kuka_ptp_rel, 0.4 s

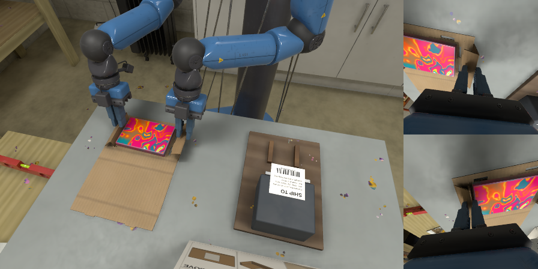R joints -25 11 88 7 -85 -13, 498 9 822, 17 21 -96, -62 78 6, 11. L joints -15 -16 119 -10 -91 51, 375 175 833, 24 11 -96, -59 81 -5, 18. Torso joints 708. Base. Camera 572 533 1385, -34 -47 -81, -79 62 -3

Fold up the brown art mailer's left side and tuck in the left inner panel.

R: GRIP(7.9)
L: PTP_REL {A1 0.07, A2 0.07, A3 -0.01, A4 0.02, A5 -0.06, A6 -0.08}
L: GRIP(7.9)
